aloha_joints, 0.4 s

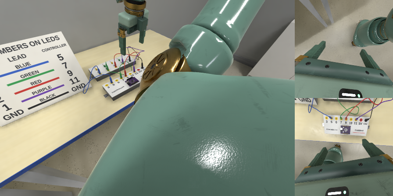R joints 56 146 -52 125 143 -74 35, 258 -540 262, 16 -8 -98, -44 -90 0, 110. L joints 82 80 -58 132 136 -98 -4, 391 263 184, 3 -38 -93, -100 -8 0, 110. Torso joints 214. Base. Head -82 50. Camera 133 -76 492, 9 -64 -77, -99 -14 0
[1.424, 1.397, -1.012, 2.307, 2.375, -1.708, -0.065, 1.00, 0.969, 2.541, -0.916, 2.176, 2.499, -1.297, 0.605, 1.00, 0.214, 0.000, 0.000, 0.000, -1.432, 0.874]

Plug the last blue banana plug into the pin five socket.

done
